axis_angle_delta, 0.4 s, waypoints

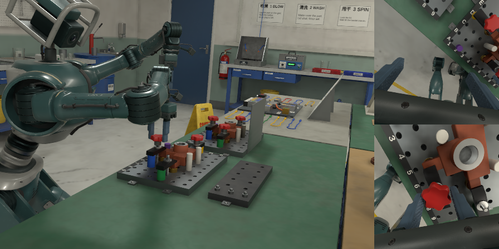R 388 -29 116, 0 0 -100, 81 -59 0, 47. L 424 225 263, 0 0 -100, 0 -100 0, 110. Base. Camera 376 -1268 467, 8 97 -24, 100 -7 7

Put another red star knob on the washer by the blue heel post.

right position: 0.0 0.0 0.0; rotation: 0.00 0.00 -1.00 47.3; gripper: 3.7
left position: 0.0 0.0 0.0
base: 0.0 0.0 0.0
